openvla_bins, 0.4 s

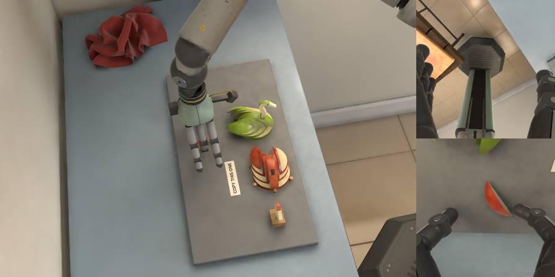R -21 -15 1481, 8 54 84, 25 81 -54, 68, tips 0 -44 142, 23 103 129, 0 42 144, -23 101 130. L 379 269 911, 8 54 84, -82 -44 36, 126, tips 0 76 145, 23 -74 147, 0 -74 147, -23 -74 147. Base. Camera 1270, -8 -54 -84

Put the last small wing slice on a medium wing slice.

127 138 122 123 112 102 86 128 139 117 128 128 128 128 117 118 128 128 128 128 128 128 128 128 128 255 128 128 128 128 128 128 128 128 128 128 128 128 128 128 128
